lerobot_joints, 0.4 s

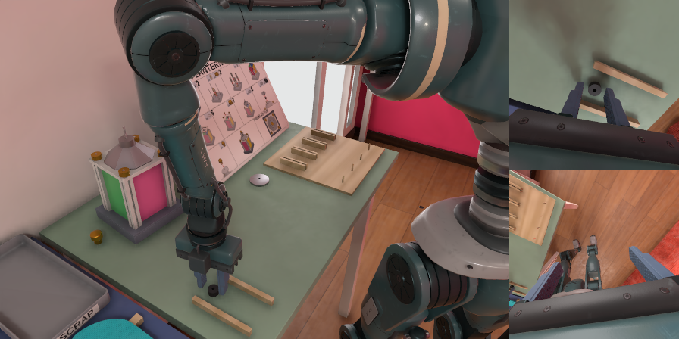R joints 92 52 -62 119 -73 115 -109, 357 -215 416, 0 0 -100, 0 -100 0, 110. L joints 60 111 -135 113 -127 20 -7, 52 500 16, 0 0 -100, -51 -86 0, 35. Torso joints 487. Base. Camera -458 493 614, 82 -12 -55, -15 -99 0
{"right_j1.pos": 92.3, "right_j2.pos": 52.3, "right_j3.pos": -61.7, "right_j4.pos": 119.5, "right_j5.pos": -72.8, "right_j6.pos": 115.1, "right_j7.pos": -108.6, "right_grip.pos": 100, "left_j1.pos": 60.1, "left_j2.pos": 110.6, "left_j3.pos": -135.5, "left_j4.pos": 113.3, "left_j5.pos": -127.3, "left_j6.pos": 20.1, "left_j7.pos": -6.7, "left_grip.pos": 31, "t1.pos": 487.2, "forward.pos": 0.0, "left.pos": 0.0, "turn_left.pos": 0.0}

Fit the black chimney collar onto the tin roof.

{"right_j1.pos": 92.2, "right_j2.pos": 52.4, "right_j3.pos": -61.7, "right_j4.pos": 119.5, "right_j5.pos": -72.8, "right_j6.pos": 115.1, "right_j7.pos": -108.7, "right_grip.pos": 100, "left_j1.pos": 59.4, "left_j2.pos": 107.6, "left_j3.pos": -137.0, "left_j4.pos": 111.6, "left_j5.pos": -132.0, "left_j6.pos": 18.0, "left_j7.pos": -0.3, "left_grip.pos": 31, "t1.pos": 487.5, "forward.pos": 0.0, "left.pos": 0.0, "turn_left.pos": 0.0}
